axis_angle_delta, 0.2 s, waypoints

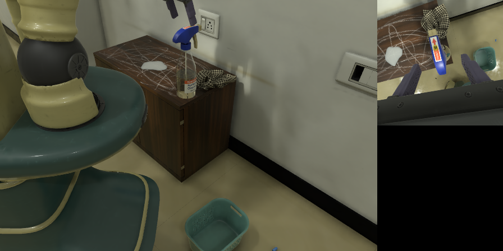R 276 400 690, 25 22 -94, 67 -75 0, 77. Camera 312 -465 973, -2 78 -63, 100 2 0

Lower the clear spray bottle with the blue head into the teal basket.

position: 0.3 0.6 -3.2; rotation: -0.98 0.15 0.15 0.1
